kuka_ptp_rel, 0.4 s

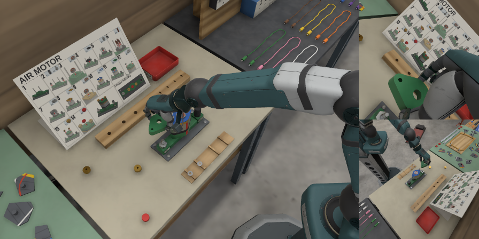R joints 33 20 105 14 2, 561 -308 180, 6 -1 -100, 82 -57 6, 34, tips 15 13 124, 16 79 125, 7 45 63. Torso joints 630. Base. Camera 514 238 964, -2 -58 -82, -100 3 0

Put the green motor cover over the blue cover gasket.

PTP_REL {A1 6.95, A2 -3.79, A3 2.93, A4 0.29, A5 1.30}
GRIP(19.0)
